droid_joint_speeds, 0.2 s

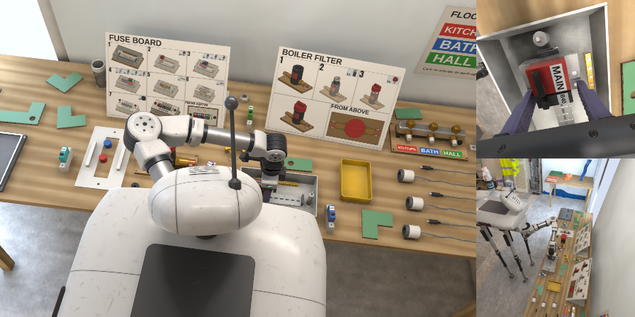R joints -44 102 99 129 86 76 6, 589 -127 926, 0 0 -100, 100 0 0, 62. Torso joints 687. Base. Camera -200 -62 2237, 56 3 -83, 12 -99 5

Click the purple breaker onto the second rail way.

[-0.02, 0.04, -0.08, 0.00, -0.08, 0.04, 0.02, 0.44, 0.001, 0.000, 0.000, 0.00]
